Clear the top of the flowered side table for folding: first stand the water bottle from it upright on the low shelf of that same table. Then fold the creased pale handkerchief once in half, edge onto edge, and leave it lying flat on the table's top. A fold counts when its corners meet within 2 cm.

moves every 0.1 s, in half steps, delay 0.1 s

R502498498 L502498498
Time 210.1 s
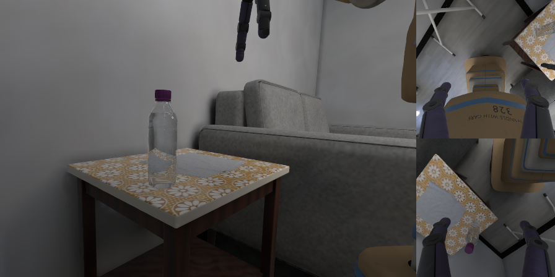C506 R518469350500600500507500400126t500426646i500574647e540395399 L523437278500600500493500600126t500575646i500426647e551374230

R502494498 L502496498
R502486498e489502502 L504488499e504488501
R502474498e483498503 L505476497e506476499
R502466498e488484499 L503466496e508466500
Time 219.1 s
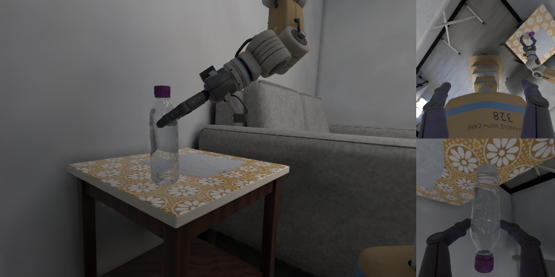C506 R482503360418557499502500400048t500467646i500532646e550423399 L523380278500600500493500600126t500575646i500426647e563314230

R566476508500506500500
R583490511500508502500
R597496514502510502500
R607498514502510502500e568536498
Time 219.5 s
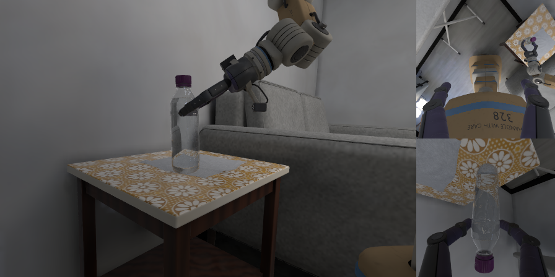C506 R496499363418558502497500400046t500469646i500531646e558424402 L523380278500600500493500600126t500575646i500426647e563314230

R611500515500510502500e588534500
R611500515500510502500e600530499
R609498515502512502500e613522497
R607498514502512502500e622512493
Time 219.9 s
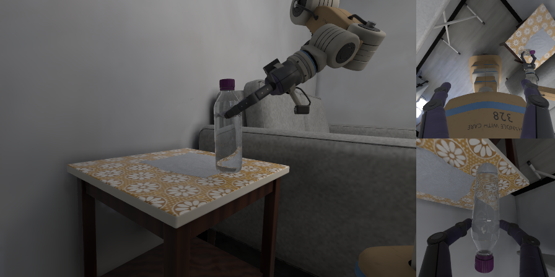C506 R517499366419558507491500400045t500469646i500530646e572429403 L523380278500600500493500600126t500575646i500426647e563315230

R611498517502510502500e624498491
R603506515500510502500e612492485
R581536511500508500500e590502472
R554566505e569516455
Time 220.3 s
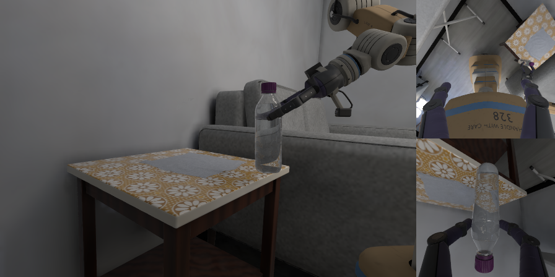C506 R539500370419557513484500401045t500469646i500530646e597429401 L523380278500600500493500600126t500575646i500426647e563315230

R528584502500502500500e546528446
R514588501e522536443
R504576499
R502564498
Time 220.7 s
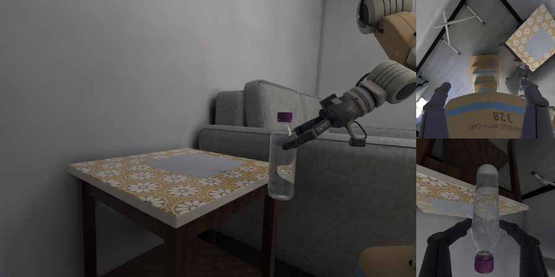C506 R546517371419557515482500402045t500469646i500530646e607435390 L523380278500600500493500600126t500575646i500426647e563315231

R502552498
R502538498
R500518498
R502504498
